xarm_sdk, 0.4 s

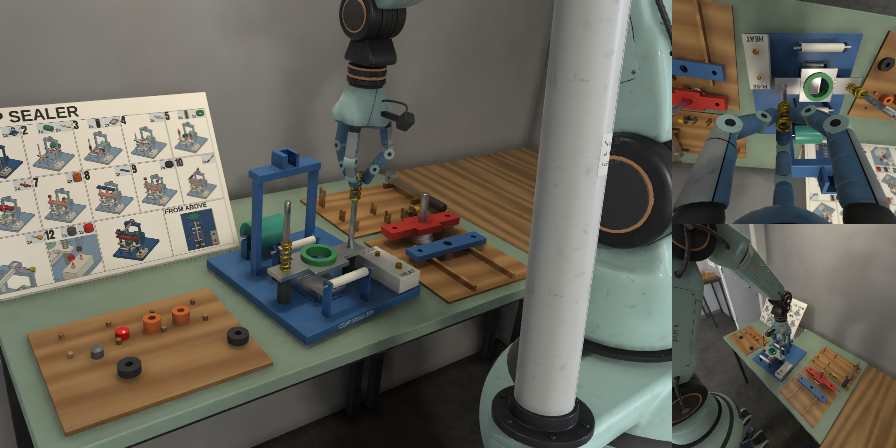R 408 29 208, 0 0 -100, 43 90 0, 13, tips 0 -15 146, 13 7 146, -12 6 146. Base. Camera -325 650 571, 71 -57 -43, -60 -80 7
arm.set_servo_cartesian([408.3, 29.0, 207.5, 179.8, 0.0, 154.7])
arm.set_gripper_position(77)
arm.move_thumb(0.0, -14.8, 146.0)
arm.move_index(13.1, 6.8, 145.8)
arm.move_middle(-12.2, 6.0, 146.1)
base.move(0.0, 0.0, 0.0)

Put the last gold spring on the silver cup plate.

arm.set_servo_cartesian([407.6, 28.9, 187.7, 179.8, 0.0, 154.7])
arm.set_gripper_position(0)
arm.move_thumb(0.0, -6.6, 142.1)
arm.move_index(5.3, 0.7, 141.5)
arm.move_middle(-4.7, -0.6, 141.8)
base.move(0.1, 0.0, 0.0)
